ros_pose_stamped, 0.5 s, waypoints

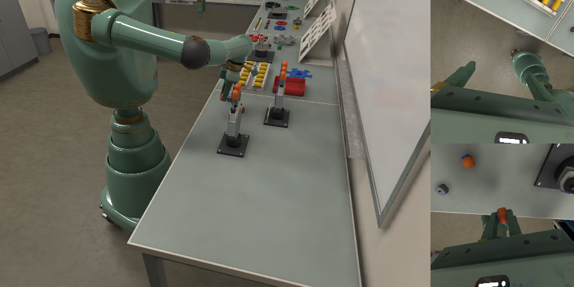R 434 -51 113, -27 -5 -96, 19 -98 0, 21. L 293 438 304, 0 0 -100, 0 -100 0, 110. Base. Camera 491 -1131 711, -7 79 -61, 100 8 0
right_pose: {position: {x: 0.4343, y: -0.0514, z: 0.1134}, orientation: {x: 0.986, y: 0.094, z: -0.138, w: 0.011}}
right_gripper: {position: 0.0213}
left_pose: {position: {x: 0.2925, y: 0.4376, z: 0.3040}, orientation: {x: 1.000, y: 0.000, z: -0.001, w: 0.000}}
left_gripper: {position: 0.1100}
base: {forward: 0.0000, left: 0.0000, turn_left: 0.000}

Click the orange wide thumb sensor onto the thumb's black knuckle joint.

right_pose: {position: {x: 0.4576, y: -0.0731, z: 0.1473}, orientation: {x: 0.902, y: 0.371, z: -0.203, w: 0.087}}
right_gripper: {position: 0.0000}
left_pose: {position: {x: 0.2924, y: 0.4375, z: 0.3041}, orientation: {x: 1.000, y: -0.001, z: -0.001, w: 0.000}}
base: {forward: -0.0001, left: 0.0000, turn_left: 0.000}
